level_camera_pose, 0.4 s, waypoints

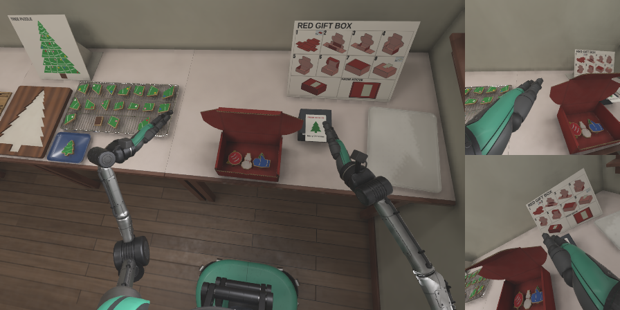R 143 723 308, -83 44 33, 45 21 87, 29, tips 55 104 74, 27 143 97, 4 153 101, -18 145 97, -40 123 85. L -292 731 358, 67 74 -1, -3 2 -100, 30, tips 56 -104 75, 27 -143 97, 4 -153 102, -17 -145 98, -40 -123 85. Base. Camera 1764, -11 92 38, 99 12 0
R536681327417544533545521587029t500500500i500500500m500500500r500500500l500500500 L427683340567574499497502400030t500500500i500500500m500500500r500500500l500500500 B500500500

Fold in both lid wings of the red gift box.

R532681340415528546552524582030 L441681351589545512518489402030i500501501
